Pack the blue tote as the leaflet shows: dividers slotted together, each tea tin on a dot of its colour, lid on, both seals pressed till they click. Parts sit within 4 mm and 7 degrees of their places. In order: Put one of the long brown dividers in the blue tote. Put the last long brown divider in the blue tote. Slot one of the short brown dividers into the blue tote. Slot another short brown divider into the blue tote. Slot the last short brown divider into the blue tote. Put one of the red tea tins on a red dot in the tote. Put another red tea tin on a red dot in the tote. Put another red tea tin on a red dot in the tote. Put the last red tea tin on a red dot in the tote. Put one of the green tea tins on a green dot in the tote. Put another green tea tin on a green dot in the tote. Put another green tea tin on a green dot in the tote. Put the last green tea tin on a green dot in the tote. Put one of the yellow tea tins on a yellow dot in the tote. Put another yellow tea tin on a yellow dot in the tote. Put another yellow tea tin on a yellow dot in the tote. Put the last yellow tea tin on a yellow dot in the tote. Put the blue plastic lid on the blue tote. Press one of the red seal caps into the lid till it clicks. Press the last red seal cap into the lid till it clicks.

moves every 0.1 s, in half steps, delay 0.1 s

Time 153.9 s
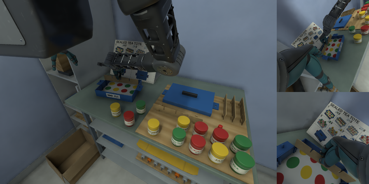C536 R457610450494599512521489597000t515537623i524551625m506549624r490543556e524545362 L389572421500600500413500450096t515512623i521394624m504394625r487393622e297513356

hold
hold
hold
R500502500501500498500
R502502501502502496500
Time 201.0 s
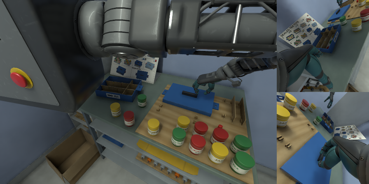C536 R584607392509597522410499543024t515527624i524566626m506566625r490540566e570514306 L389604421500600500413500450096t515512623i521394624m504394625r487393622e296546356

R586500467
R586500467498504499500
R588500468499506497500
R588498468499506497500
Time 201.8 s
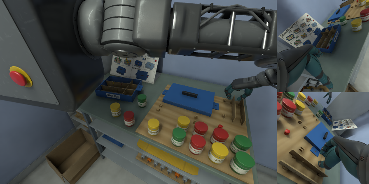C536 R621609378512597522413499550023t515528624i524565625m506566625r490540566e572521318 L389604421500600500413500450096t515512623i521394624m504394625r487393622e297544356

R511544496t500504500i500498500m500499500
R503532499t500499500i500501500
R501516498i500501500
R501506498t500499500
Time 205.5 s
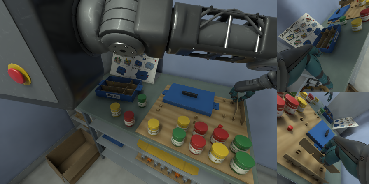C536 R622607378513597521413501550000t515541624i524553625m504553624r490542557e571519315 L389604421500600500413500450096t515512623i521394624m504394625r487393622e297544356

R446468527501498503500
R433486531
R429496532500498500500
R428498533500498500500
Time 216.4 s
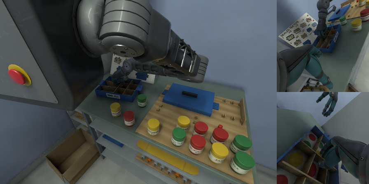C536 R459617440501597526406492534024t515527624i523566625m507566625r490540566e549556363 L389604421500600500413500450096t515512623i521394624m504394625r487393622e297544356

R524444492
R552458481500502500500
R575478470501502498500
R587494465501502498500
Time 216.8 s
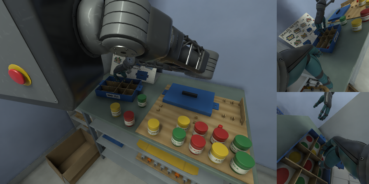C536 R468608436501596527407492535024t514527624i523566625m507566625r490540566e556549357 L389604421500600500413500450096t515512623i521394624m504394625r487393622e297544356

R589502464501502498500
R588500466501502498500
R588500466501504498500e537452438
R591502465501504498500
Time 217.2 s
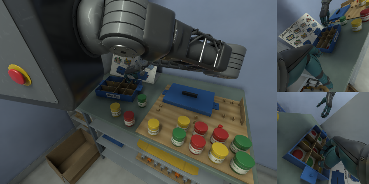C536 R487608429503596528407493536024t514527624i523566625m507566625r490540566e566540342 L389604421500600500413500450096t515512623i521394624m504394625r487393622e297545356

R591500465499502497500
R589500464499502497500
R588500466501504498500
R588500466502504496500
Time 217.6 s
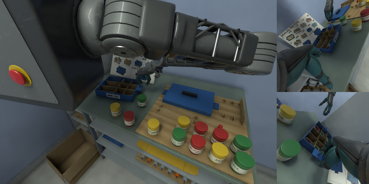C536 R507608421505596528408494538024t514527624i523566625m507566625r490540566e570531328 L389604421500600500413500450096t515512623i521394624m504394625r487393622e297545356

R588500466
R588500466501502498500
R588500466501502498500
R588500463501502498500
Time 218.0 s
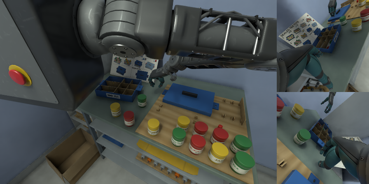C536 R526607414507595529408495540024t514527624i523566625m507566625r490540566e571522317 L389604421500600500413500450096t515512623i521394624m504394625r487393622e297545356

R588500463501504498500
R587500465502504496500
R589500464
R589500464501502498500
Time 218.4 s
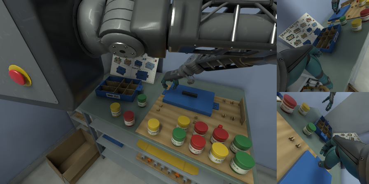C536 R542607407510595530409496542024t514527624i523566625m507566625r490540566e571516310 L389604421500600500413500450096t515512623i521394624m504394625r487393622e297545356

R589502464501502498500
R589502464501502498500
R588500466501504498500
R588498468502504496500
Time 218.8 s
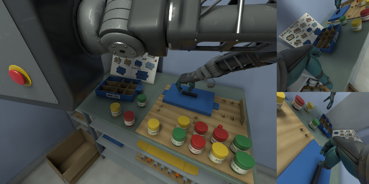C536 R564607398511595531410496544024t514527624i523566625m507566625r490540566e570510305 L389604421500600500413500450096t515512623i521394624m504394625r487393622e297545356

R588500466
R589500464499502497500
R591498465501504498500
R591498465502504496500
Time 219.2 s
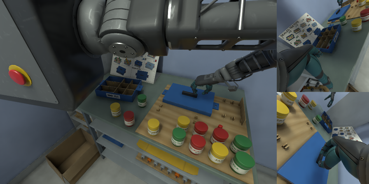C536 R584607391514594531411498546024t514527624i523566625m507566625r490540566e569509303 L389604421500600500413500450096t515512623i521394624m504394625r487393622e297545356

R589500464
R587502465501502498500
R588502466501504498500
R589502464500504496500
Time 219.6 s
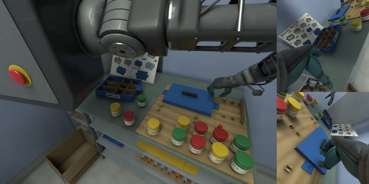C536 R603607383515593532412498548024t514527624i523566625m507566625r490540566e570511305 L389604421500600500413500450096t515512623i521394624m504394625r487393622e297545356

R589502464
R588502463501502498500
R586502467501504498500
R580506468502504496500
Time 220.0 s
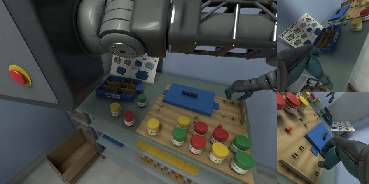C536 R622607375517593532413499549024t514527624i523566625m507566625r490540566e571518312 L389604421500600500413500450096t515512623i521394624m504394625r487393622e297545356

R558522477t501504499i500497499m499498499r500500499
R533538487499502497500t501499500i501500500m500501500r500499500
R513542495t501503500i500498500m500499500r500500499
R505534498t501507498i500497499m500497499r500500497
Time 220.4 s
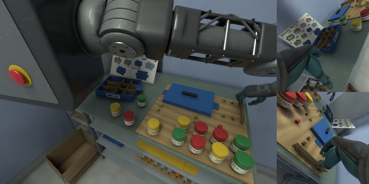C536 R630614372519593533413500550022t515528624i524565625m506566625r490540566e571529321 L389604421500600500413500450096t515512623i521394624m504394625r487393622e297545356

R503518499t501514496i499493498m500494498
Rt499498501i500502500m500500501r500500501
R500500500
Rt499491503
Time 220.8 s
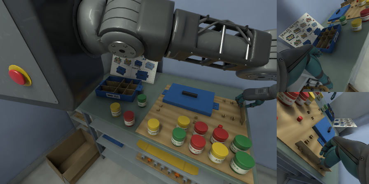C536 R631616372519593532414500550017t515532624i523564625m506564625r490540565e570531322 L389604421500600500413500450096t515512623i521394624m504394625r487393622e297545356

R500502500i500501501r500500501
R500510500
R499520502t500501500i500501500
R499522502i500498500m500499500
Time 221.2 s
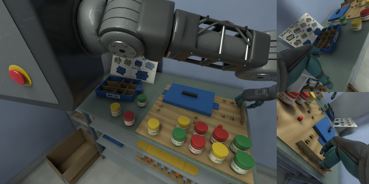C536 R631618372519593532414500550021t515529625i523565626m506565625r490540566e570532324 L389604421500600500413500450096t515512623i521394624m504394625r487393622e297545356

R500520500t500502500i500499500
R501516498t501506498i500496499m500497499r500500499
R500512500t500501500i500499500m500499500r500500501
R500506500t500499500r500500501
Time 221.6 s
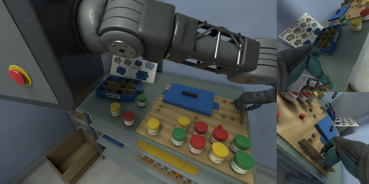C536 R631622372519593532414500550015t515533624i524563625m506563625r490540566e569537327 L389604421500600500413500450096t515512623i521394624m504394625r487393622e297545356

Rr500500501
hold
Rt500504500i500495500m500495500
hold
Rt500504500i500494500m500495500
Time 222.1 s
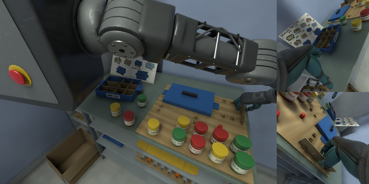C536 R631622372519593532414500550014t515532624i524561626m506561625r490540567e569537327 L389604421500600500413500450096t515512623i521394624m504394625r487393622e297545356

Rt500504500i500494500m500495500
Rt500504500i500494500m500495500
Rt500504500i500494500m500495500
Rt500504500i500495500m500495500
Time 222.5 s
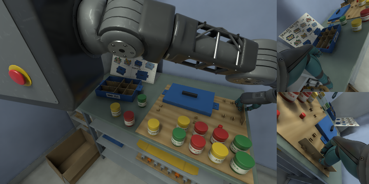C536 R631622372519593532414500550002t515537624i524554626m506555626r490540567e569537327 L389604421500600500413500450096t515512623i521394624m504394625r487393622e297545356

Rt500501499i500498499m500499499
Rt501512496i498494497m499495497r500500498
Rt503524490i497489495m499491494r500500497
Rt504530485i496485493m499487492r500500497
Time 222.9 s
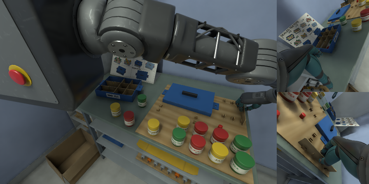C536 R631622372519593532414501550000t515538624i524552626m506553625r490540566e569537327 L389604421500600500413500450096t515512623i521394624m504394625r487393622e297545356

Rt504528486r500500497
Rt503528486i495485493m498486492r500500497
Rr500500497
Ri496484493r500500497
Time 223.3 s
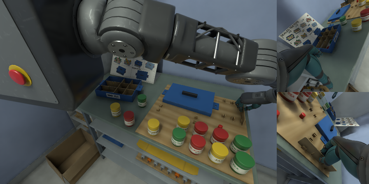C536 R631622372519593532414500550000t514540623i520552625m506553625r490540562e569537327 L389604421500600500413500450096t515512623i521394624m504394625r487393622e297545356

hold
Rt507528487i502483493r500501497
R502492501
R502480501e504484478
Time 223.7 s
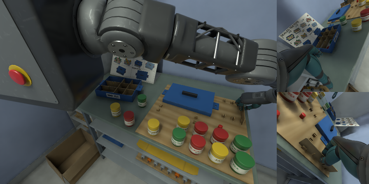C536 R631622372519593532414500550000t513540623i520552626m503552625r490541558e569536327 L389604421500600500413500450096t515512623i521394624m504394625r487393622e297545356

R502462501i498484493r500501498
R501446498
R499432502
R496424503t503529486i493488494m502487493r500501499
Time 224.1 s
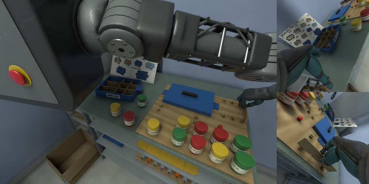C536 R631613372520593532414501550000t515538624i527549625m503552624r490542556e571527318 L389604421500600500413500450096t515512623i521394624m504394625r487393622e297545356

R481434511
R456458521502498501500t504530485r500501500
R436480531i498484492
R429494532500498500500
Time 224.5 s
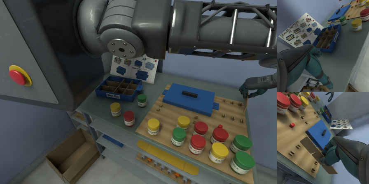C536 R625601376519593533413501550000t514540623i520553626m503551624r490543555e571514309 L389604421500600500413500450096t515512623i521394624m504394625r487393622e297545356

R426498532499498502500t504528487i500482492
R427500535501496503500t503527487i503481491m501490494
R427498535
R427498535500498500500
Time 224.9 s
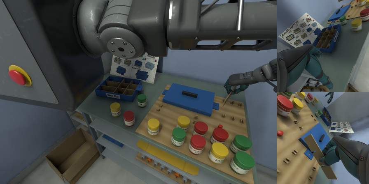C536 R609601383518593533412500548000t516540624i521553626m502550624r490543556e570508305 L389604421500600500413500450096t515512623i521394624m504394625r487393622e297545356

R429498534500498500500t500528486
R429498534502496501500
R428500533
R428500533500498500500
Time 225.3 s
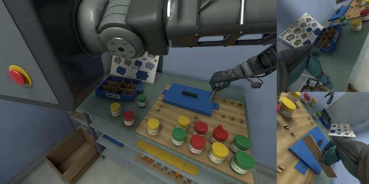C536 R593600390518593533412500547000t515540623i521553626m502550624r490543556e569505303 L389604421500600500413500450096t515512623i521394624m504394625r487393622e297545356

R429498534500498500500
R429498534t499527487i498482492m503489494
R429500534499496502500
R429502534
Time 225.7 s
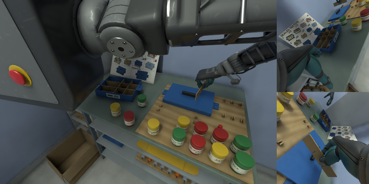C536 R580600397518592533411501546000t515540624i522553626m502550624r490543556e569504303 L389604421500600500413500450096t515512623i521394624m504394625r487393622e297545356

R429500536
R429498536502498501500i495485493m503487492
R427498535502496501500
R427498535
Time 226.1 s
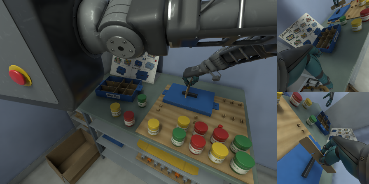C536 R563600405517593534410500544000t515539624i526550625m503551625r490543556e570508306 L389604421500600500413500450096t515512623i521394624m504394625r487393622e297545356

R426500537500498500500t499529486i494488494m501487493
R428498538500498500500
R429498536500498500500
R428498533500498500500i494488494m498488493
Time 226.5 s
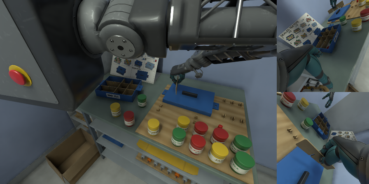C536 R547600413516593534409500542000t514539624i525549625m508552626r490543556e571514311 L389604421500600500413500450096t515512623i521394624m504394625r487393622e297545356

R426500532502496501500
R423500529
R425500525500496500500
R426498523500496500500t503528486i499486493m499486492
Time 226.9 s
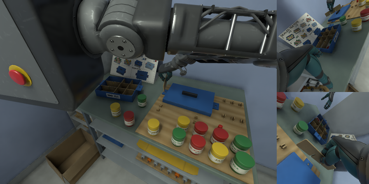C536 R531600419515593535408500540000t512540624i521550625m506553626r490543556e571524316 L389604421500600500413500450096t515512623i521394624m504394625r487393622e297545356

R424498523501496503500
R425500521501496503500
R422502522501496503500
R422502522502496501500
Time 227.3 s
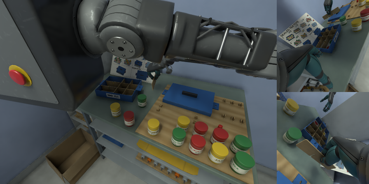C536 R514600424513593535407499537000t512540623i521550625m507553626r490543556e570534324 L389604421500600500413500450096t515512623i521394624m504394625r487393622e297545356

R424502523502496501500
R424500523499496502500
R424500523499496502500
R424498523502496501500t504528487i499487494
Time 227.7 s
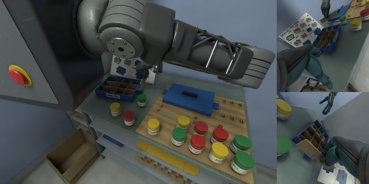C536 R498600429511593536406498535000t512540623i521550625m507553626r490543556e565544334 L389604421500600500413500450096t515512623i521394624m504394625r487393622e297545356

R425500521502496501500
R423500520501496503500
R424500523501496503500
R424500523502496501500
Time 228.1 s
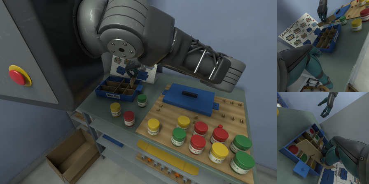C536 R483600433509593537405497532000t513540624i523550625m507553626r490543556e560552341 L389604421500600500413500450096t515512623i521394624m504394625r487393622e297545356

R425500521500496500500t505528486
R423500520500496500500
R424500523501496503500
R422502522501496503500
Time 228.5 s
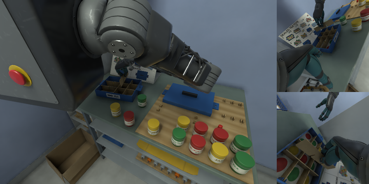C536 R467600438508593537404496529000t513540623i523550625m507553626r490543556e551560353 L389604421500600500413500450096t515512623i521394624m504394625r487393622e297545356

R424502523502496501500m497485491
R423500524502496501500
R431508522
R445522515501498503500
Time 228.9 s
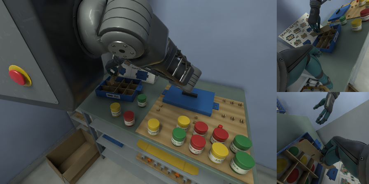C536 R448600444505592538404495526000t514540623i524550625m509553625r490543556e537567365 L389604421500600500413500450096t515512623i521394624m504394625r487393622e297545356

R465532507t505528487
R485532504500498500500
R496524503
Rt506528486m496484490
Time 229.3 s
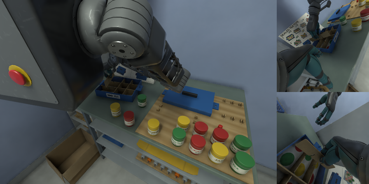C536 R442607445505592538403494525000t514540624i524550625m509553625r490543556e533569366 L389604421500600500413500450096t515512623i521394624m504394625r487393622e297545356

hold
hold
hold
R501502498503504504500
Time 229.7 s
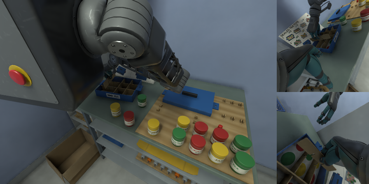C536 R442607445505592538403494525000t514540624i524551625m504552625r490543556e533569366 L389604421500600500413500450096t515512623i521394624m504394625r487393622e297545356

R501504498504508506500m500485491
R502506496504510506500
R503504499504510506500
R503504499504510506500
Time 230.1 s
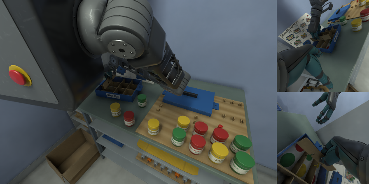C536 R442608445503592540405490530000t514540624i524551625m508552625r490543556e533571362 L389604421500600500413500450096t515512623i521394624m504394625r487393622e297545356

R503506499504510506500
R501506498504510506500
R501506498504510506500
R501506498
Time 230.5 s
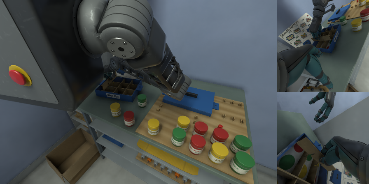C536 R443609445502591542408485537000t515540624i524551625m508552625r490543556e533574358 L389604421500600500413500450096t515512623i521394624m504394625r487393622e297545356

R500508500502502501500t506529486i496487494
R501510503
R500512500
R500512500
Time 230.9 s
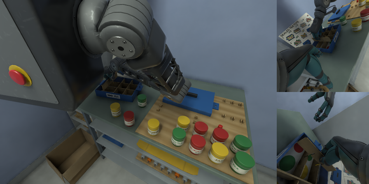C536 R443611445502590543409483538000t515540624i522551625m508552625r490543556e532575357 L389604421500600500413500450096t515512623i521394624m504394625r487393622e297545356

R500510500
R500510500
R498510499
hold
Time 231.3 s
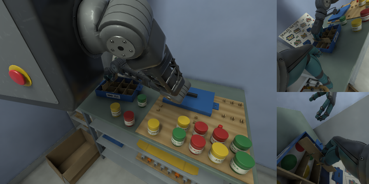C536 R443613445502590543409483538000t515540624i522551625m508552625r490543556e532575357 L389604421500600500413500450096t515512623i521394624m504394625r487393622e297545356

hold
Rt507528486m496484491
hold
hold
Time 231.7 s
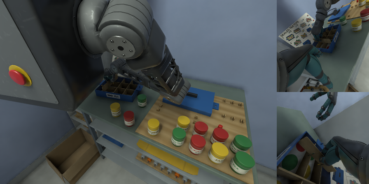C536 R443614445502590543409483538000t515540624i522552625m508552625r490543556e532576357 L389604421500600500413500450096t515512623i521394624m504394625r487393622e297545356

R502502501498498499500
R502504501497494496500
R502506501497492496500
R500506500497492496500
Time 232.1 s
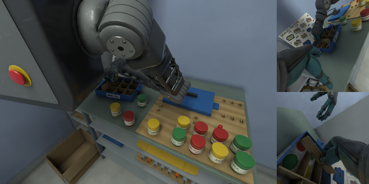C536 R443614445502591542408485537000t515540624i522552625m507551625r490543556e532575358 L389604421500600500413500450096t515512623i521394624m504394625r487393622e297545356

R502504501497494496500
R502504501497494496500
hold
hold
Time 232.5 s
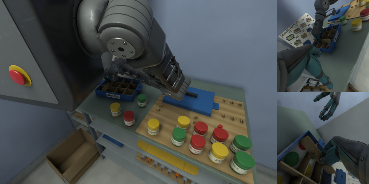C536 R443615445502591541406488532000t515540624i522552625m507551625r490543556e533573360 L389604421500600500413500450096t515512623i521394624m504394625r487393622e297545356

hold
R498500499500496500500
R497500501498494499500
R499500502498494499500
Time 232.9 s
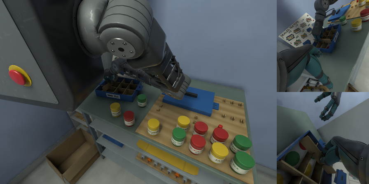C536 R443615445501591540405488530000t515540624i522552625m507551625r490543556e533572361 L389604421500600500413500450096t515512623i521394624m504394625r487393622e297545356

R498500499498494499500
R498498499501494498500
R500498500501496498500
hold
